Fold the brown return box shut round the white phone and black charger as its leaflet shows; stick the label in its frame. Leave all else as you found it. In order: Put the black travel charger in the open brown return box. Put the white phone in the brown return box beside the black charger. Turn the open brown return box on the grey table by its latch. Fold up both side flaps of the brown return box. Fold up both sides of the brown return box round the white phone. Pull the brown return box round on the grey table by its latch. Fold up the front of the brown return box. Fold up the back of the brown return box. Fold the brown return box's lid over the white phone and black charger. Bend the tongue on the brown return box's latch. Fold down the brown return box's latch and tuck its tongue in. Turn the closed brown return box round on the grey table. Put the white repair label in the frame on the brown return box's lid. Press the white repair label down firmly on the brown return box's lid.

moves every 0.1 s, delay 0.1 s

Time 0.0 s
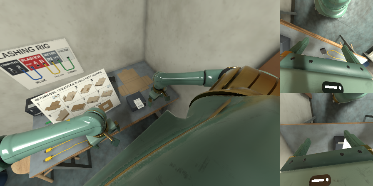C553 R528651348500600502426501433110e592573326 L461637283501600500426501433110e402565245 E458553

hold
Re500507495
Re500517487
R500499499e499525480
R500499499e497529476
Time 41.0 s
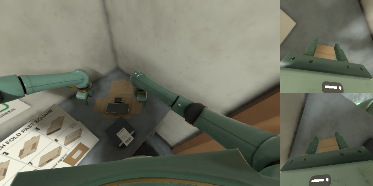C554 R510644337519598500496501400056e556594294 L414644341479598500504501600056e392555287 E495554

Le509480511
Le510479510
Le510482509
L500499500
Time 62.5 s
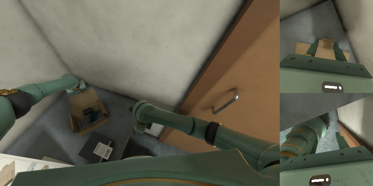C554 R505650297501600499546501589059e574604278 L386657370476590537585500553051e402568289 E495554

L487498499500485500500
L489500495500482500500
L493500490501482500500
L498499486500482500500
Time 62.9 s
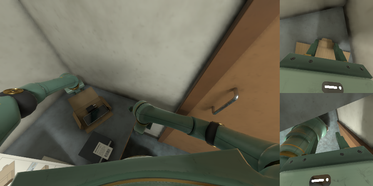C554 R505650297501600499546501589059e574604278 L382657369468590531571500571051e405569290 E495554

L502498483499482499500
L508499481498485497500
L514499480497490495500
L523500480496495494500
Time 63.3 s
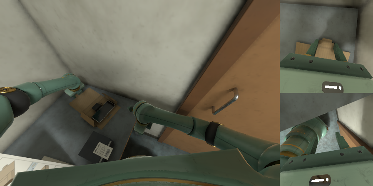C554 R505650297501600498546501589059e574604278 L384657361464591521552500585051e402566289 E495554

L529500481496498492500e489490497
L532501482496499492500
L533502484496499492500
L532502484496499492500
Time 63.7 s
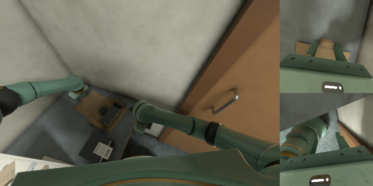C554 R505650297501600499546501589059e574604278 L394657354472595515549501587051e397563288 E495554

L531501483495499491500
L531501482495499491500
L530501482496499492500
L530500482496499492500
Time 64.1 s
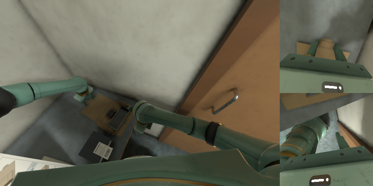C554 R505650297501600498546501589059e574604278 L409658346484598508547500588051e395562287 E495554

L529500483496499492500e499498501
L522500487497499495500
L514500492
L511500494
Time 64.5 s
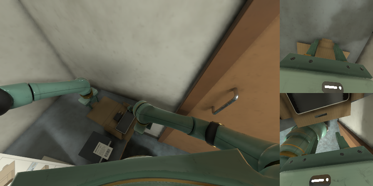C554 R505650297501600498546501589059e574604278 L420658340493600504546500589051e394561287 E495554

L510500495
L506500497
hold
hold
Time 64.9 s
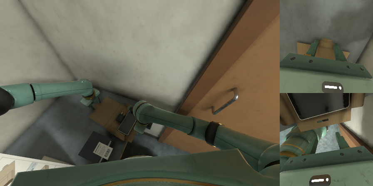C554 R505650297501600499546501589059e574604278 L423658339492600504546500589051e395561287 E495554

R497513500
R495526500 L501501499
R497527499
R499520500 L501501499
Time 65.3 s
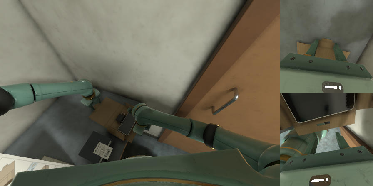C554 R504657297501600498546501589059e573605277 L423658339493600504546500589051e395561287 E495554

R496511502
R493503503
R493500504 L500501500
R494500503
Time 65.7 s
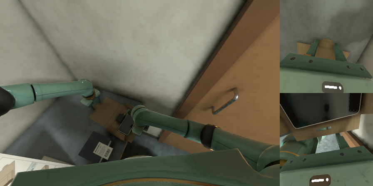C554 R502661298501600498546501589059e571606276 L423658339492600504546500589051e395561287 E495554

R494499503
R492498504
R491496504
R491494504
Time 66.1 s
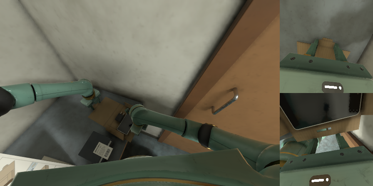C554 R500661299502600498546501589059e568606277 L422658339492600504546500589051e395561287 E495554

R490493504
R490492505
R491491505 L508500497498500497500
R491490504
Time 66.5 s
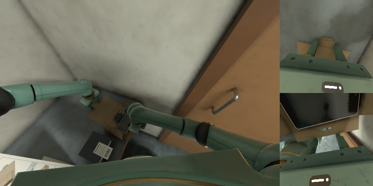C554 R498659301503600498546501589059e566605278 L421658340490599505546500589051e395561287 E495554

R490490504
R489491505
R487492506
R485493507
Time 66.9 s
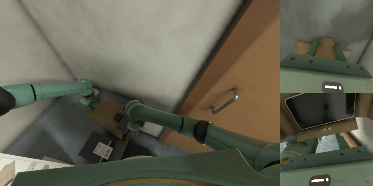C554 R496655302502600498546501589059e565604280 L421658340490599504546500589051e395561287 E495554

R485496507e486500501
R489496506
R504490498502501503500
R517485490503500506500
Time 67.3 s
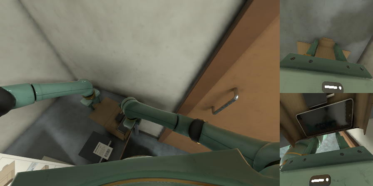C554 R492653304501600498546501589059e560604281 L423659339492600503546501589051e395561287 E495554

R514486492505500510500
R502488498507500513500
R492492503508500515500
R488495506508500516500
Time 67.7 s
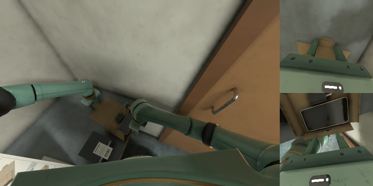C554 R495647302485599507546501589059e571605278 L423659339493600503546501589051e395561287 E495554

R487499508508500516500
R487503508509500516500
R485504508509500517500
R485505507508500516500
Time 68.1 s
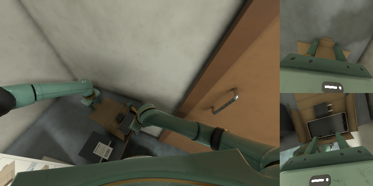C554 R489648305463591519546501589059e578606273 L423659339493600503546501589051e395561287 E495554

R489509506506500511500
R493512504504500506500e500504491
R496511503
R497509502
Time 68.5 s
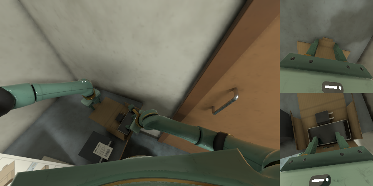C554 R485652308451583525546500589059e580607269 L423658339493600503546501589051e395561287 E495554

R498506501500500501500
R500504500
R501504499
R500504499
